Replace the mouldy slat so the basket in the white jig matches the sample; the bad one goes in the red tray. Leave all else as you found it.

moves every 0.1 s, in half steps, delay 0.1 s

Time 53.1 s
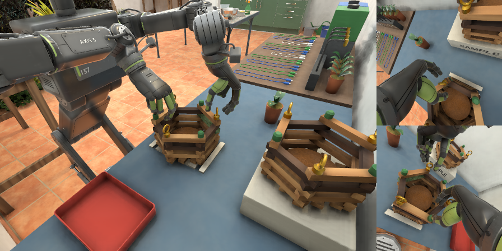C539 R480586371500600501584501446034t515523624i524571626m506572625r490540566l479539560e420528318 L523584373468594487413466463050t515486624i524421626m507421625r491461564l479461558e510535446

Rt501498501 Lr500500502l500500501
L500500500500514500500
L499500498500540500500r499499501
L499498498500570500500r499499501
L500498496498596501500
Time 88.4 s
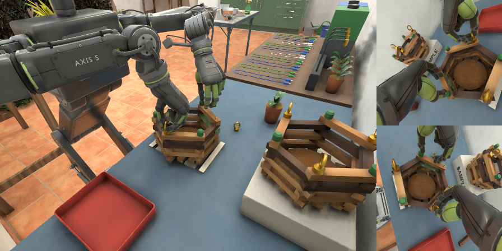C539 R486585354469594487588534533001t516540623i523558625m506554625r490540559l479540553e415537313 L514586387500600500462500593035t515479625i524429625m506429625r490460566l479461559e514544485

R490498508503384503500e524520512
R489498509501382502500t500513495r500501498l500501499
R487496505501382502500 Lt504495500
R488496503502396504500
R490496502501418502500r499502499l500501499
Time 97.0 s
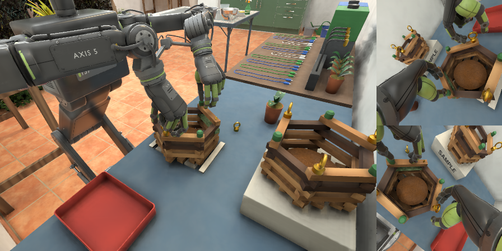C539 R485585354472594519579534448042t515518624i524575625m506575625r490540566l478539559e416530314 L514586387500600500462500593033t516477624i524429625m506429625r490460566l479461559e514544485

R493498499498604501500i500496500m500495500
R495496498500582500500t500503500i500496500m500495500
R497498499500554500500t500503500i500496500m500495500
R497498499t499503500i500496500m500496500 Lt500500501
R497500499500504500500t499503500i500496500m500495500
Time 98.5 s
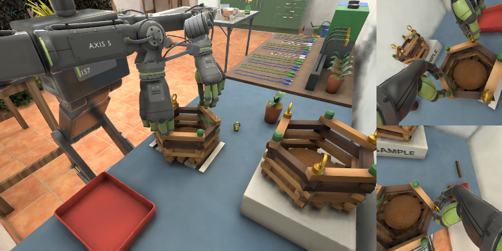C539 R485585354492594533521534408018t515524624i524561626m507553626r490540566l478539559e420527318 L514586387500600500462500593034t514478625i524429625m506429625r490460566l479461559e514544485

Rt501515497i499492498m499496497r500500497l501500497 Lt503498499
Rt501515496i498492497m499494497
Rr500500497l501501497 Lt503498500
Rt500509497i499491497m500493497r500500497
Rr500500497l500500498 Lt503497501
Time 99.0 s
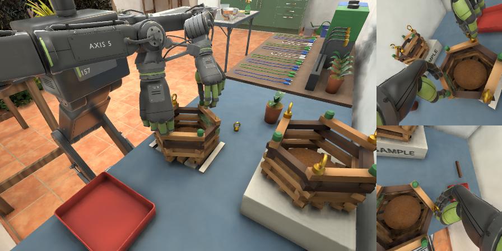C539 R485585354492594533521534408004t516536622i523558624m505551624r490540562l479540556e420527318 L514586387500600500462500593035t514479624i524429625m506429625r490460566l479461559e514544485

Rr500500497l500500498
Rr500500497l500500498
R499498503500494500500i498493498l500501498 Lt504497500
R502498504502470499500r499501498l500501498
R502498506502442499500
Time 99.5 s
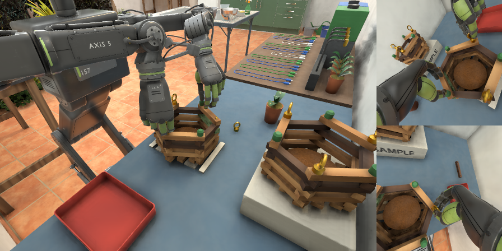C539 R485585353491594532525533409004t517535622i523557625m506551624r491540558l479541553e419528317 L514586387500600500462500593034t514478624i524429625m506429625r490460566l479461559e514544485

R505498507503412501500e484508487 Lt504497500
R506498509503392501500i499492497r500501499l500501499e481512484
R504498509502384499500e482520483
R501498513502382499500e488522487 Lt504496500
R499498513503382501500r500502499
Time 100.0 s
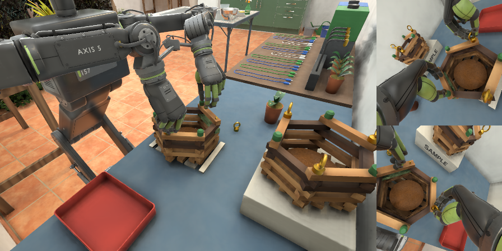C539 R486585353468594512587534464004t517536622i523557625m506551624r490541556l478542551e415531314 L514586387500600500462500593035t515479624i524429625m506429625r490460566l479461559e514544485

R497498514503382501500
R493498514504382500500
R490498513503382501500e515522505
R489498511503382501500t499508498 Lt504496500
R488496507503382501500
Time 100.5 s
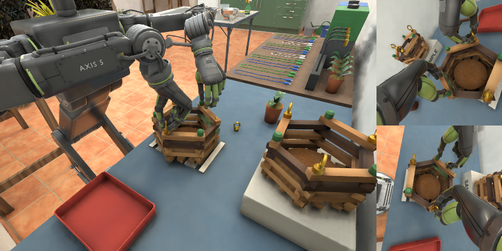C539 R486585355475594477571534561003t516536622i523556625m506551624r490543556l478542551e417538314 L514586387500600500462500593034t515478625i524429625m506429625r490460566l479461559e514544486

R487496505501382502500i499494498 Lt504496500
R487496501501386502500t500509497e529512518
R489498500501406502500t500507498i499496499m499495498e524504516
R493498499501434502500t500503499i500498499m500499500
R495498498501466502500t500501500i500499500m500501500 Lt503497499
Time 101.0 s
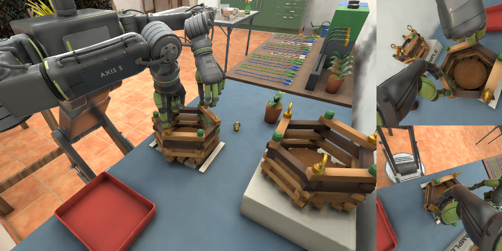C539 R485585356505594467488534593003t515535623i523556625m506548623r490543556l478542551e424542318 L514586387500600500462500593033t515477625i524429625m506429625r490460566l479461559e514544485

R497498499t500499500i500501500m500502500
Rt500497500i500503500m500504500
Rt500495500i500506500m500507501
Rt500480501i500519500m501524502r500499502l500499501 Lt503497500
Rt500479501i500519500m501525502r500498506l501498505
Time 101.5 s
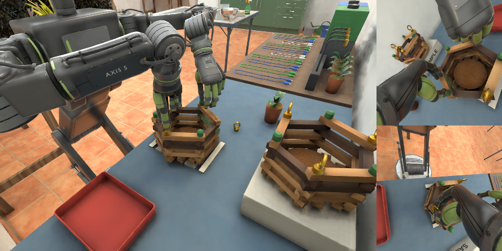C539 R485585356507594467479533592014t515530623i523562625m506555624r490543556l478542551e424542318 L514586387500600500462500593033t515477624i524429625m506429625r490460566l479461559e514544485

Rt500488501m500519501r500498504l500498504
Rt500498500i500505500r500497504l501498505
Rm500503500r500499505l500499504 Lt502498500
Rl501500504
R497498499500498500500r500501503l500500502
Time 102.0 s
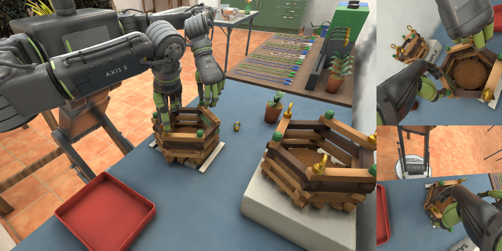C539 R485585355507594467479534592049t515515624i524579625m506579625r490540564l479539558e424542318 L514586387500600500462500593033t516477624i524429625m506429625r490460566l479461559e514544485

R497498499500504500500 Lt501499501
R499500498499530498500r500500501
R501500497499558498500
R503500497500586500500e477488486
R503498497500606500500 Lt500499500
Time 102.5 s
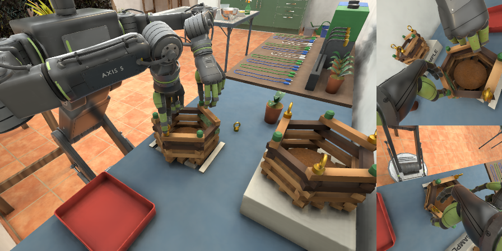C539 R485585355497594466508534594049t515515624i524579625m507579625r490540566l478539559e421541316 L514586387500600500462500593033t516477625i524429625m506429625r490460566l479461559e514544485

R503498497499614498500 Lt500499500
R505498496499616498500
R504498494500618500500e479474491 Lt500501500
R502498495500616500500
R500498496499616498500
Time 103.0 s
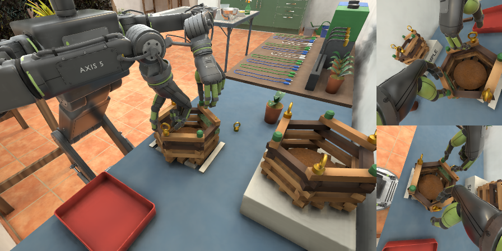C539 R485585354468594487587534536049t515515624i524579625m507579625r490540566l478539559e415535313 L514586387500600500462500593033t516477624i524429625m506429625r490460566l479461559e514544485

R498498494499616498500t500505500i500495500m500495500
R497498493499616498500e506472510
R495498493500616500500t500505500i500495500m500495500e512472514
R494498496500618500500t500504500i500495500m500495500e521476520
R494498496498612501500t500504500i500495500m500495500
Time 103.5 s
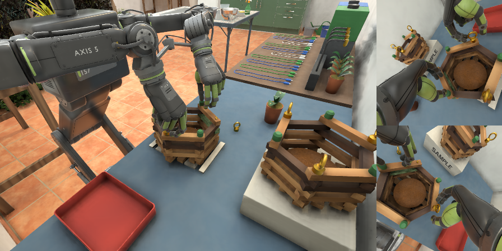C539 R485585354474594523571534439039t515520624i523573625m507574625r490540566l478539559e416529315 L514586387500600500462500593034t515478624i524429625m506429625r490460566l479461559e514544485

R495498498498592501500t500504500i500495500m500495500 Lt501499500
R496498500498566501500t500504500i500495500m500495500
R497498499500534500500t499504500i500495500m500495500
R497498499500510500500t499504500i500495500m500495500
R497500499500502500500t500505500i500495500m500495500
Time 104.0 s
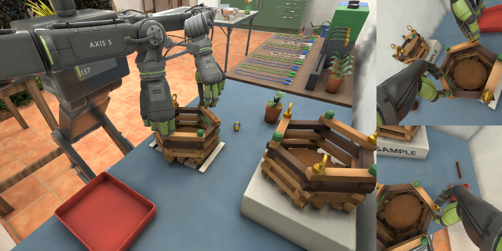C539 R485585354492594533521534408025t515526624i524565625m507565625r490540566l478539559e420527318 L514586387500600500462500593034t515478624i524429625m506429625r490460566l479461559e514544485

Rt500505500i500495500m500495500
R498498501t500505500i500495500m500495500 Lt502499500
Rt500505500i500500499m500495500
Rt500505500i500501500m500495500
Rt500505500i500501500m500494500
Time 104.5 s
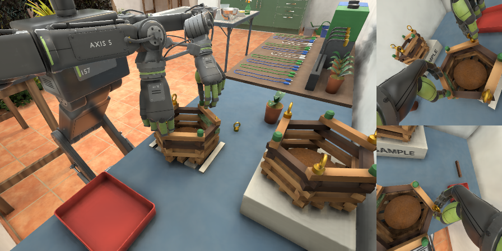C539 R485585354492594533521534408012t515533625i524561625m507558626r490540566l478539559e420527318 L514586387500600500462500593034t514478624i524429625m506429625r490460566l479461559e514544485

Rt500505500m500494499
Rt500505500m500494500 Lt502498501
Rt500502499i500498499m500498499
Rt500508497i499495499m499495497r500500499l501500499
R501500502500494500500t501514494i499492498m499492495r500500497l501500497 Lt503499500
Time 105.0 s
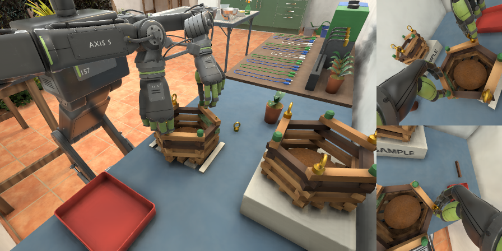C539 R485585354492594533521534408005t516537624i524561625m507554626r490540566l479539559e420527318 L514586387500600500462500593034t514478625i524429625m506429625r490460566l479461559e514544485

R501500502500470500500t501514495i499493498e494498496
R501500502502442499500t500511496i499495498m499493497r500500497l501500497
R504498505502414499500t500512496i499494498m499492496r500500497
R503498507503394501500t499511497i499495499m500493497r500500497l500500498e480518482 Lt503498500
R501498508503384501500m500494497r500500497l500500498e481516484
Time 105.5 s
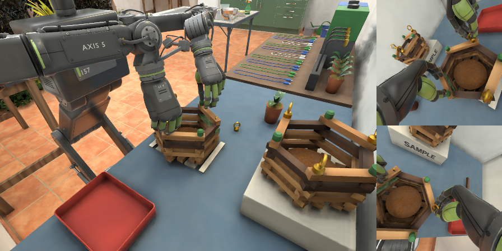C539 R485585354474594522571534438003t516539624i524560625m506553625r491540561l479539555e416529315 L514586387500600500462500593034t514478625i524429625m506429625r490460566l479461559e514544485

R500498511503384501500t499512496i499493498m500493497r500500497l500500498
R498500512502384499500t499513494i499492497m499492495l500501498
R496500512504382500500t499514494m499491495r499501498
R494498511503382501500t499513495i499492497l500501499e506526498 Lt504497500
R493498509503384501500l500501499e515520505
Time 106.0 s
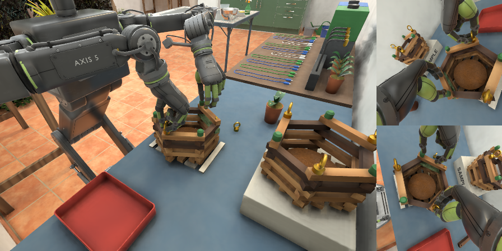C539 R485585354469594486587534536001t515540623i524560625m505553625r490540557l479540552e415536313 L514586387500600500462500593035t515479625i524429625m506429625r490460566l479461559e514544485

R490498508503384503500r500501499
R490496506502384504500
R489496505501384502500 Lt503497499
R488496503501388502500r500502499l500501499e529512518
R490496502501408502500e526506517
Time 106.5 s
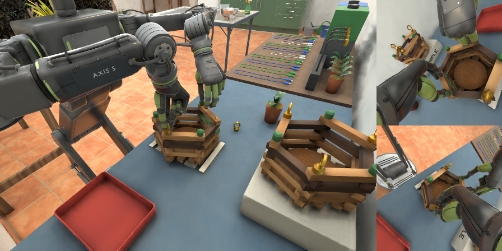C539 R485585355498594466509534594001t515540623i524559625m505553625r490542556l478541551e421541316 L514586387500600500462500593034t515478624i524429625m506429625r490460566l479461559e514544485

R492496501501432502500t500509497i499495499m500494497r500501500e521502515 Lt503496500
R494496500501464502500t500503499i500499500m500498499r500499500l500499501
Rt500499500i500502500m500502500
Rt500498500i500504500m500504500r500499500
Rt500496500i500506500m500508501r500499501
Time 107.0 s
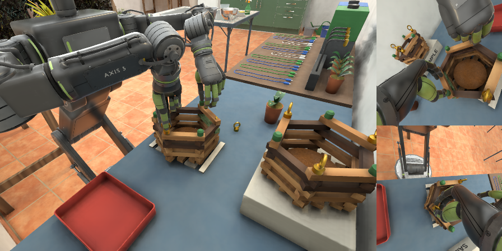C539 R485585355508594468479533592006t515537624i523561625m505554625r490542556l478541552e424542318 L514586387500600500462500593033t515477624i524429625m506429625r490460566l479461559e514544486

Rt500481500i500518501m500521501r500499502l501499504
Rt500474499i500518500m501522500r500499506l501499503
Rt500482500i500511500m501516500r500500505
Rt500493500m501507500r500500503l501498503
Rr500500502 Lt503498501
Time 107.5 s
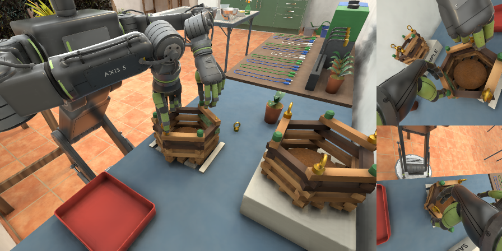C539 R485585355507594467479533592051t515513624i524579625m506578625r490541562l479539555e424542318 L514586387500600500462500593033t516477624i524429625m506429625r490460566l479461559e514544485

R497500499500506500500t500501500r500500502
R500500500498530501500r500500502l500500501
R502500499497558499500r500500502l500500501 Lt502499500
R504498498499586498500r500500502
R504498498499606498500l500501501e471488482 Lt501499500
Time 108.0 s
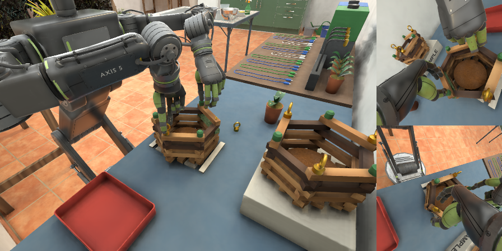C539 R485585355493594466518534592050t515514624i524579625m506579625r490540565l479538558e421541316 L514586387500600500462500593033t516477625i524429625m506429625r490460566l479461559e514544485

R503498497499614498500
R502498495500616500500l500501501e473474487 Lt501499500
R502498495502616499500
R502498495499616498500 Lt501500500
R500500494499616498500
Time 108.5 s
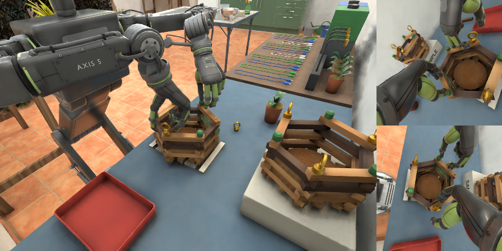C539 R485585355467594490590534526050t515514624i524579625m506579625r490540566l479539559e415535313 L514586387500600500462500593033t516477625i524429625m506429625r490460566l479461559e514544485

R500498494499616498500t500505500i500495500m500495500e498470505
R498498494500618500500
R496498495500618500500t500505500i500495500m500495500 Lt501500500
R495498493497616499500t500504500i500495500m500495500e518476518 Lt500500499
R494498496497610499500t500504500i500495500m500495500e522476521 Lt500501500
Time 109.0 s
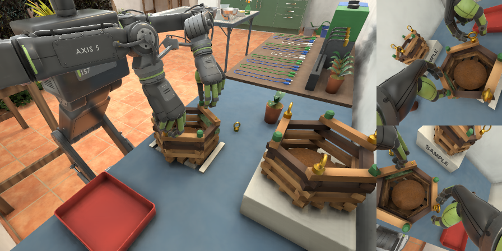C539 R485585354477594525564534431038t515520624i524573625m506572625r490540566l479539559e416528315 L514586387500600500462500593033t516477624i524429625m506429625r490460566l479461559e514544485

R495498498500592500500t500504500i500495500m500495500
R495498498500566500500t500504500i500495500m500495500 Lt500500501
R497498499498536501500t500504500i500495500m500495500
Rt500504500i500495500m500495500
Rt500504500i500495500m500495500
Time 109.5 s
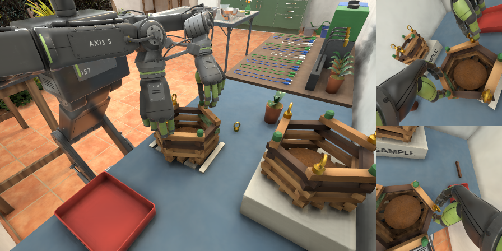C539 R485585354493594533521533408024t515526624i524565625m506564626r490540566l479539559e420526319 L514586387500600500462500593034t514478624i524429625m506429625r490460566l479461559e514544485

R497500499t500504500i500495500m500495500
Rt500504500i500495500m500494500
Rt500504500i500494500m500494500
Rt500504500i500500499m500494500
Rt500505500i500501499m500494499 Lt502499500
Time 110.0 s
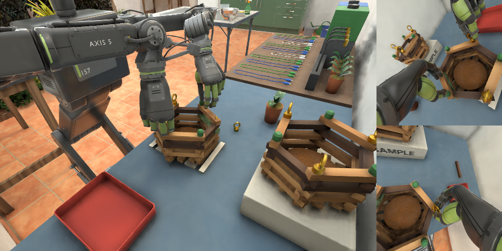C539 R485585354492594532521533408011t515532624i524559626m506556626r490540566l479539559e420526318 L514586387500600500462500593034t514478624i524429625m506429625r490460566l479461559e514544485

Rt500505500m500494499
Rt500505500
Rt500505500m501500500
Rt500503499i499499500m500498499
R498498501502494499500t500509497i499496499m500495497r500500498l500500499 Lt503498500
R501498502502470499500t501515494i499492497m499491495r500500497l501500497
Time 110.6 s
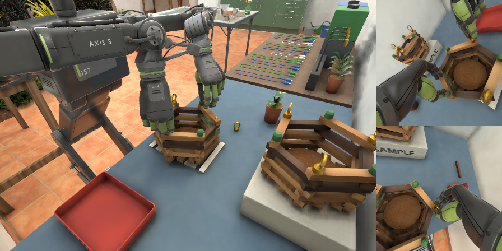C539 R485585354492594533522534408005t516537625i524561625m506553626r490540566l479539559e419526318 L514586387500600500462500593034t514478624i524429625m506429625r490460566l479461559e514544485

R503498503500442500500t500513495i499494498
R504498505502414499500t499510496m499493496r500500497l501501497e483508485
R505498507503394501500t499508497i499496499m499493497r500500497
R503498507503384501500t499510496i499494498l500500498
R502498510502384499500t499512496m500492496r500500497l500500498e486522486 Lt504497501
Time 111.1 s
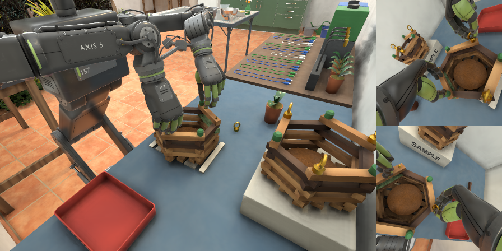C539 R485585354471594519577534446003t517538624i523560625m506552625r491540561l479540555e416530314 L514586387500600500462500593035t514479624i524429625m506429625r490460566l479461559e514544485

R500498511502384499500t499513495i499492497l500500498e492522490
R498498512503384501500i499493498m499492496r499501497l500501498e500528494
R496498512503384501500l500501498e508528499 Lt504497500
R494496513503384501500e514528503
R493496509503384503500r500501499l500501499e523524510 Lt504497499
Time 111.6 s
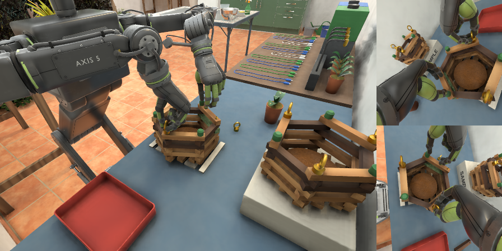C539 R486585355471594483583534544001t516539623i523559625m505551625r490541557l479541552e416537313 L514586387500600500462500593034t515478625i524429625m506429625r490460566l479461559e514544485

R490496508503384503500t498510496i500494498m500493496
R490496506501382502500t498512496r500501499
R489496505501388502500r500501499
R491496504501408502500e527504519 Lt504496500
R492496501501432502500t499513495r500501499
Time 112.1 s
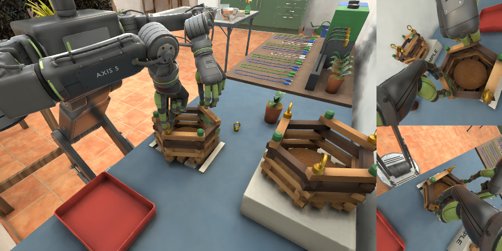C539 R485585355500594466501534594001t516538624i524558624m505550625r490542556l478542551e423541317 L514586387500600500462500593034t515478624i524429625m506429625r490460566l479461559e514544485

R494496500500464500500
R496496502498488501500
hold
hold
R498498501500500500500
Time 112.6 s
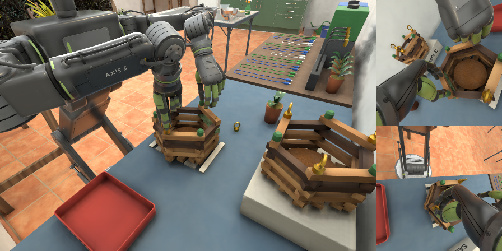C539 R485585355508594468478533592001t516538623i524558624m505550625r490543556l478542551e424542318 L514586387500600500462500593034t515478625i524429625m506429625r490460566l479461559e514544485

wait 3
Rt498511497i499496499m500495498 Lt504496499
Rt499504499i500499500m500498499
Rt500499500i500501500m500501500
Rt500498500i500503500m500503500
Rt500497499i500505500m500506500 Lt504496500
Rt499485500i500516501m500521501r500499502l501498502
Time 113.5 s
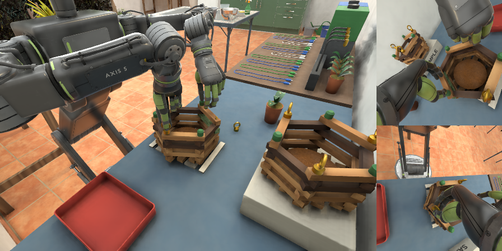C539 R485585355508594468478533592007t516535624i524560625m505552624r490543556l478542551e424542318 L514586387500600500462500593033t515477624i524429625m506429625r490460566l479461559e514544485

Rt499475499i500519501m500525501r500498506l500498506
Rt499480499i500513500m501520500r500499505l500499504
Rt500492500m501510500r500499503l500499502
Rt500500501i500501500r500498503l500500502 Lt501499501
R497498499500504500500t500502501r500498503 Lt500500501
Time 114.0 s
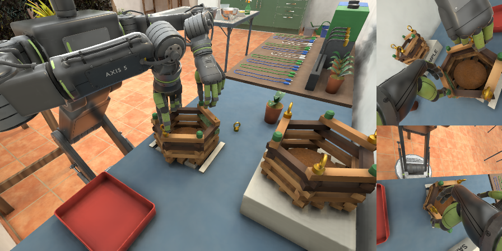C539 R485585355508594468478533592051t515512624i524579625m506579625r490541561l478539556e424542318 L514586387500600500462500593031t518475624i524429625m506429625r490460566l479461559e514544485

R499498498498526501500r500499503
R500498496498552501500l501500502 Lt499501501
R502498495499582498500r500501501
R503498497499604498500r500501501e471484482 Lt499501500
R503498497500614500500r500501501l500500501
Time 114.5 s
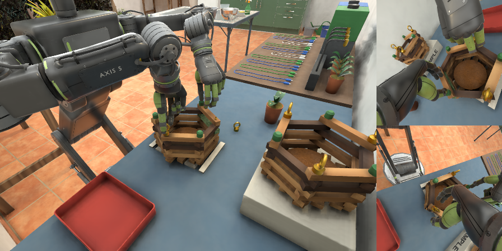C539 R485585355492594467524534591050t515514624i524579625m506579625r490540565l479539559e420540315 L514586387500600500462500593033t516477625i524429625m506429625r490460566l479461559e514544485

R503498497500616500500
R502500495499616498500e477476490
R502498495499616498500 Lt500500501
R500498496499616498500 Lt501500500
R500498494500616500500t500505500i500495500m500495500e498472505 Lt501500500
